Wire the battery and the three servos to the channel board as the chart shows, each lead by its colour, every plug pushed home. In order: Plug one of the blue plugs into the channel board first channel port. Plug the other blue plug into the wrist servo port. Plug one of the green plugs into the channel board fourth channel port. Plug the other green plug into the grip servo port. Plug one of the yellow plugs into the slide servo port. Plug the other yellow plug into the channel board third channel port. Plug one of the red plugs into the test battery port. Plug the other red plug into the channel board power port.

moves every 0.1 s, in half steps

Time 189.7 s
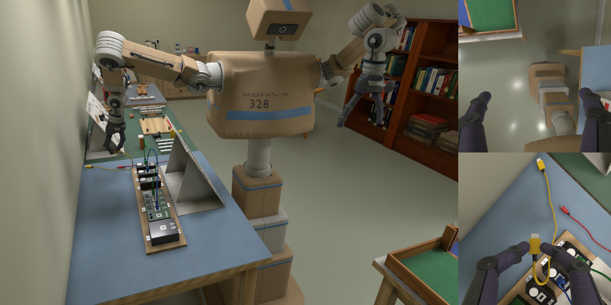C526 R382641535479597512548500588013t500485646i500515646e409533493 L605575467500600500405500468126t500575646i500426647e628505516

B500500528
hold
hold
hold
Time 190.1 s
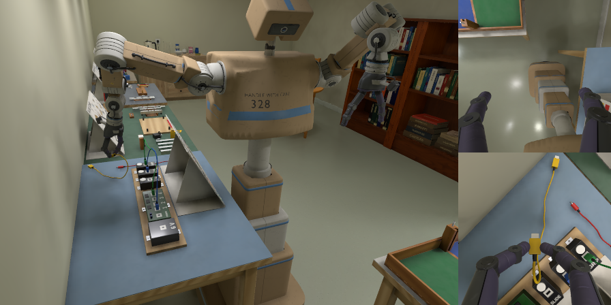C526 R382641530479597511545500589013t500485646i500515646e411533487 L607575470500600500406500465126t500575646i500426647e630505520

hold
hold
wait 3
Re500494504
Re499486513
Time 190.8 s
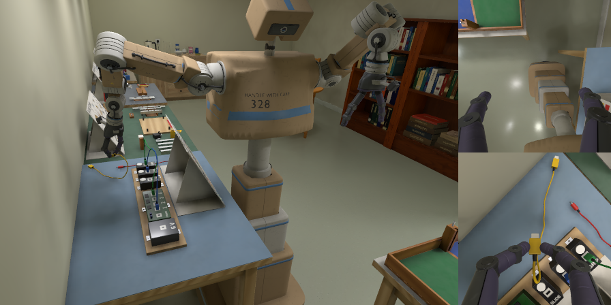C526 R382641530479597511545500589013t500485646i500515646e411533487 L607575470500600500406500465126t500575646i500426647e630505520

Re500482517
R502498501500492500500
R505498498499478497500
R507500492498468495500
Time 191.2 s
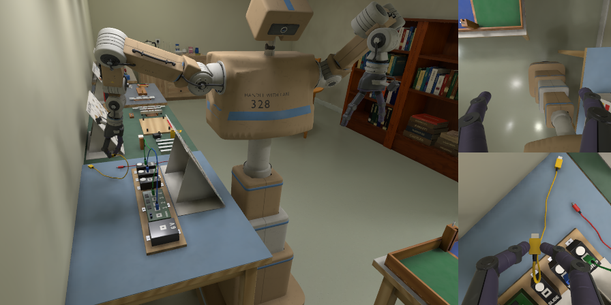C526 R383641530479597509539500592013t500485646i500515646e411531490 L607575470500600500406500465126t500575646i500426647e630505520

R511502489497464492500
R511502489497464490500
R509504488498466488500
R511506489496466488500
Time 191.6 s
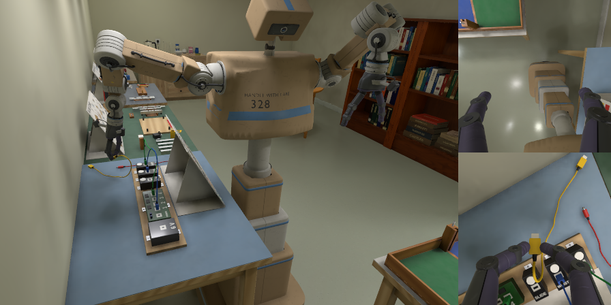C526 R385642526484599503515499599013t500485646i500515646e410533490 L607575470500600500406500465126t500575646i500426647e630505520

R511506489497466486500
R513506488499466487500
R516508487500466485500
R517510485502468484500
